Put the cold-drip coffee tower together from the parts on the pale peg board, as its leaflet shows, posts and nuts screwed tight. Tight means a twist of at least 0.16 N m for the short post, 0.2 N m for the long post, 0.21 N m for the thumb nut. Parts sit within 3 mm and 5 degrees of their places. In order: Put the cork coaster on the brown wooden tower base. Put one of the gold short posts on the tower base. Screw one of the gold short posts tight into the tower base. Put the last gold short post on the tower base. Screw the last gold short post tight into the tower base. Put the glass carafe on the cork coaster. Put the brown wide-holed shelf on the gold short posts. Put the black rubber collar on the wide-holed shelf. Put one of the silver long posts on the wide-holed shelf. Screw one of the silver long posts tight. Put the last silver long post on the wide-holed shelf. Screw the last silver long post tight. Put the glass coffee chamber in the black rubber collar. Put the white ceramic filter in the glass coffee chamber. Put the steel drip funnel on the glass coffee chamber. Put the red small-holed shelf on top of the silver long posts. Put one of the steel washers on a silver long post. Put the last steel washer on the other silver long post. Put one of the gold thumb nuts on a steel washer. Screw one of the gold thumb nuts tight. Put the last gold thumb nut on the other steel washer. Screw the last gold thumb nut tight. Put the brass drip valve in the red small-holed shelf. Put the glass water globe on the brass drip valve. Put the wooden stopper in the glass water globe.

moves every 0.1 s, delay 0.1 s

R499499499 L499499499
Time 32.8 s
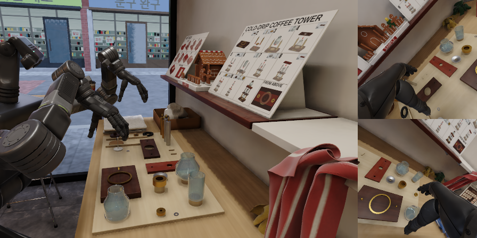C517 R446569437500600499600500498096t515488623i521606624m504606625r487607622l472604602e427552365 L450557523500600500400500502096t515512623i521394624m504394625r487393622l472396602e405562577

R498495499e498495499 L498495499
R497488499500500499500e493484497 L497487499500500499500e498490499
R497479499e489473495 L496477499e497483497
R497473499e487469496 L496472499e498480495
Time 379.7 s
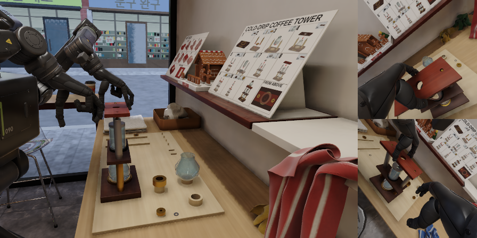C517 R434549410501600500583500556073t515503624i524591625m506591625r490541565l478539559e386508323 L447550460503600497403502474076t515495625i523404627m506406625r490457556l478458551e402484530

L499500498
hold
L498499501
L497499503
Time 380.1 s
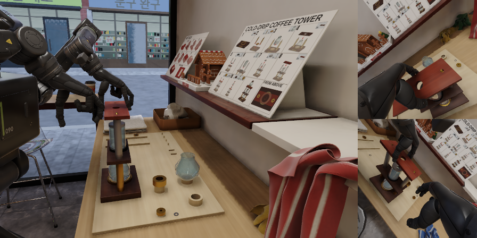C517 R434549410501600500583500556073t515503624i524591625m506591625r490541565l478539559e386508323 L447551459503600497403502474076t515495625i523404627m506406625r490457556l478458551e402484530

hold
L499499500
L500499498
L501499500
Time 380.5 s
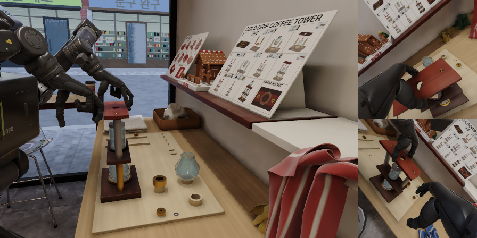C517 R434549410501600500583500556073t515503624i524591625m506591625r490541565l478539559e386508323 L447551459503600497403502474076t515495625i523404627m506406625r490457556l478458551e402484529

L501500502
hold
L499501501
hold
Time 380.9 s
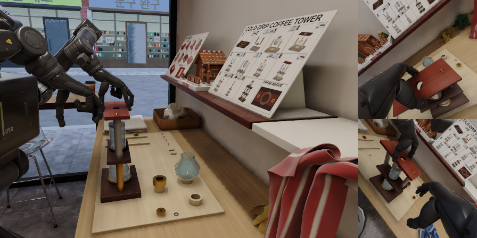C517 R434549410501600500583500556073t515503624i524591625m506591625r490541565l478539559e386508323 L447551459503600497403502474076t515495625i523404627m506406625r490457556l478458551e402484530

hold
hold
L499503501
L500507501
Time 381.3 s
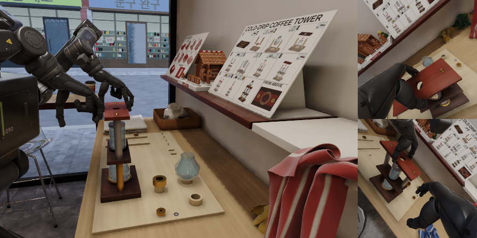C517 R434549410501600500583500556073t515503624i524591625m506591625r490541565l478539559e386508323 L447552459503600497403502474076t515495625i523404627m506406625r490457556l478458551e403484530

hold
L499502501t500486500i500503501m500511500
Lt500495500i500501500m500503500
Lt500501500i500499500m500499500
Lt500501500m500499500
